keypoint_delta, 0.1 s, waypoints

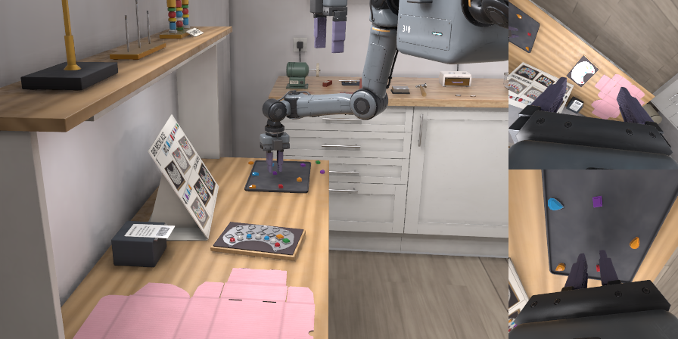R 66 650 1912, 1 100 -1, 97 0 23, 25. L 182 169 1434, 0 100 0, 30 0 -95, 94. Base. Camera 709, 0 32 95, 100 1 0

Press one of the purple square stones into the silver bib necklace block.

R498511575499501500499501499 L500501500500499500500500500 B500500500
